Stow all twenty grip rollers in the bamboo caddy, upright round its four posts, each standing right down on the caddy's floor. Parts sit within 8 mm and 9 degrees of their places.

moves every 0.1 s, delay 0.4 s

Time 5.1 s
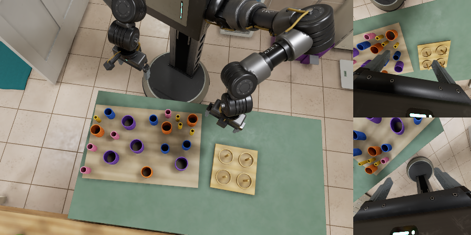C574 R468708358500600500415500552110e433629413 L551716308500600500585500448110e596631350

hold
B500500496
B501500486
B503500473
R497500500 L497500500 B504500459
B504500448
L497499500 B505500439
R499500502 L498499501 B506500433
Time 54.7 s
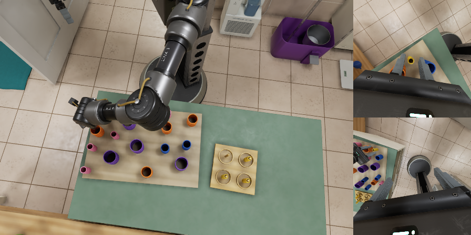C574 R411672397500600500459500591110e414593461 L417755326477592531579499561035e487659302

L501531500
L500524499
L501514500
hold
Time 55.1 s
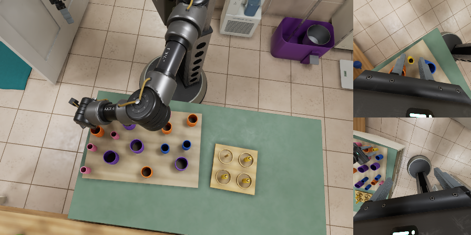C574 R411672397500600500459500591110e414593461 L417757326476592531579500561035e487660302

hold
L500499500499500500475
hold
L500500500500500500500
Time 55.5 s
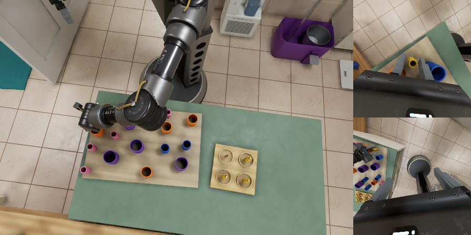C574 R411672397500600500459500591110e414593461 L417767326476592532579499561035e485666303

hold
hold
hold
hold
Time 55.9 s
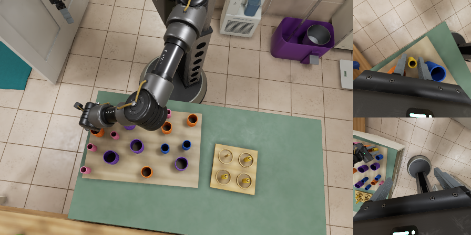C574 R411672397500600500459500591110e414593461 L417767326476592531579500561022e485666303

hold
L500488500
L500474500
L500461500
L503456500
L514457497500496500500
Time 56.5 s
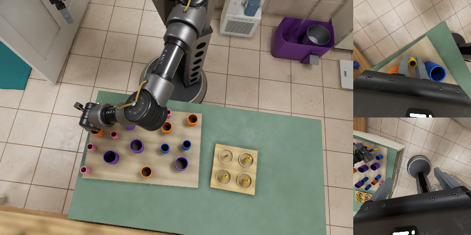C574 R411672397500600500459500591110e414593461 L417767326476592531579500561018e485666303

L527463493500491500500
L540477488501486500500
L548489486501483500500
L551497485501481499500
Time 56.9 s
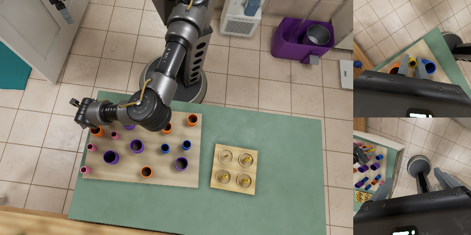C574 R411672397500600500459500591110e414593461 L418753326476592531579500561018e489658301

L551499485500481499500
L551500485500481500500
L551501486500481500500
L552501486500481500500
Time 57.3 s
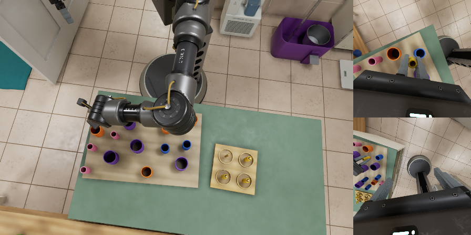C574 R411672397500600500459500591110e414593461 L432743322470592526567500575018e509654296

L552500486500482499500
L552500485500481499500
L550501485500481500500
L551501485500481500500e556512529
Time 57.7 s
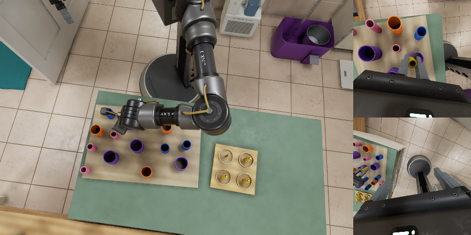C574 R411672397500600500459500591110e414593461 L453743315465592517544500590018e535656297

L553501485500481500500
L552500485500481500500
L552501485500482499500
L552501485500482499500e540506536
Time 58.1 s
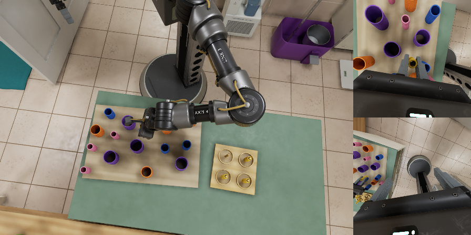C574 R412672397500600500459500591110e414593461 L474743309461592507518500598018e559659305

L552501485500481499500e538506538
L552500485500480500500e533506538
L553500485500481500500
L553500485500481500500
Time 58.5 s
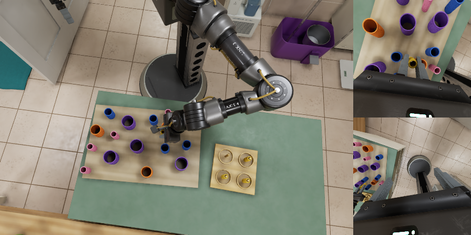C574 R412672397500600500459500591110e413593461 L496743302461592497491500600018e581663319

L553500485500481499500
L552501485500481499500e518500530
L552501485499481500500e516502530
L553500485499481500500e514501528
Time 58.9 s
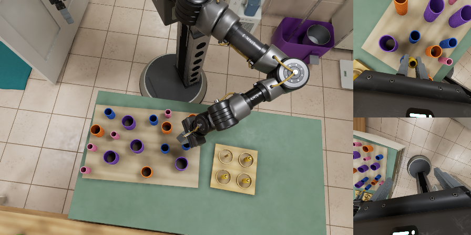C574 R411672397500600500459500591110e413593461 L518743296463592487465499594018e595666334

L553500486500481499500e511499523
L549500487500481499500e508499518
L542500488500482500500e506501515
L532500490500484500500
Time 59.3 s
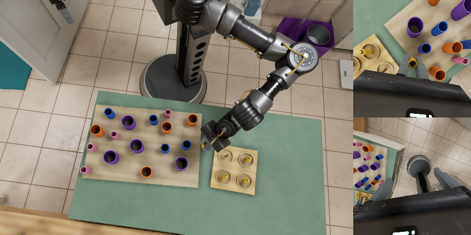C574 R411672397500600500459500591110e413593461 L540744289468592477441499580018e603665347

L523501494500487499500
L511500497500493499500
hold
hold
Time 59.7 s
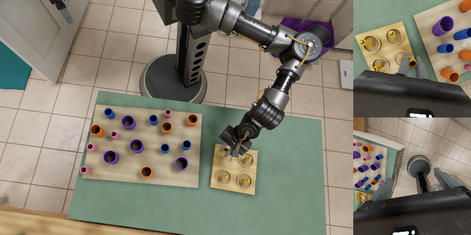C574 R412672397500600500459500591110e414593461 L560743283475592470421499562018e607665355

hold
hold
L500508500
L500514500
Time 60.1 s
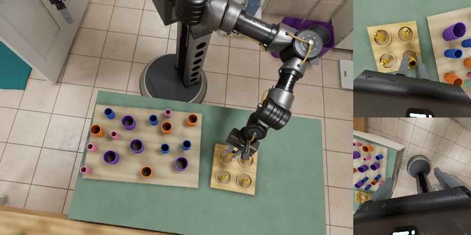C574 R411672397500600500459500591110e413593461 L566744281480592467415500552018e607665357

L500515500
L500513500
L500515500
L500519500
L500527501e497520501
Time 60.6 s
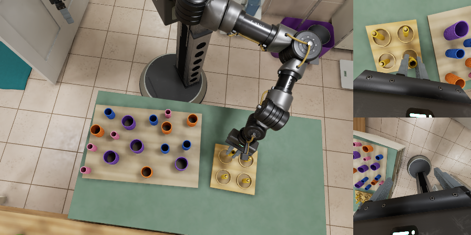C574 R411672397500600500459500591110e413593461 L566747281480592468415500552018e607667356

L500532500e496524502
L500528500
L500519501
L500509501
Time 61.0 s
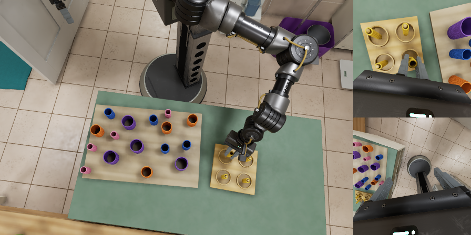C574 R411672397500600500459500591110e413593461 L566753281480592468415500552018e606670356

hold
hold
hold
hold
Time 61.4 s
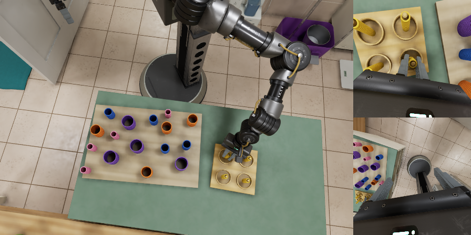C574 R412672397500600500459500591110e413593461 L566764281480592468415500552018e605678356

L500500500500500500514
L500500500500500500512
hold
hold
hold
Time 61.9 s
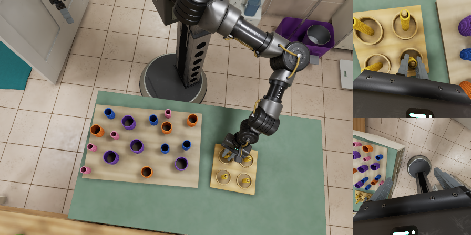C574 R411672397500600500459500591110e413593461 L566765281480592467415500552018e605678356

hold
hold
hold
L500492501
L500484500
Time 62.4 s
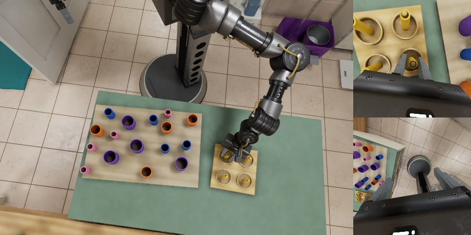C574 R411672397500600500459500591110e413593461 L566765281480592467415500552030e605678356

L500477500
L499474501
L496471503e504485503
L493471505500501500514
L486478510500505500500
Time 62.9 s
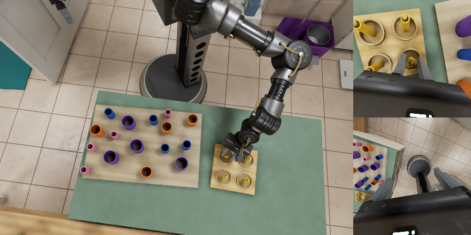C574 R411672397500600500459500591110e413593461 L566761281480592467415500552030e605676356

L478486515500509500500
L473494519500514500500
L472498520500518500500e500501500
L472500520500521501500
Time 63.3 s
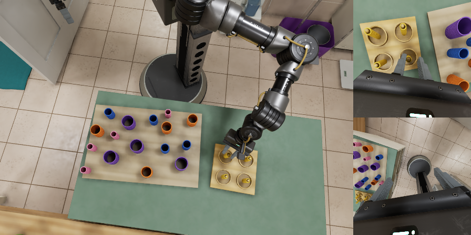C574 R411672397500600500459500591110e413593461 L564749283480592467415500553030e607670357

L472501520500521501500
L472501521500520500500
L472501521500520500500
L472500521501520500500
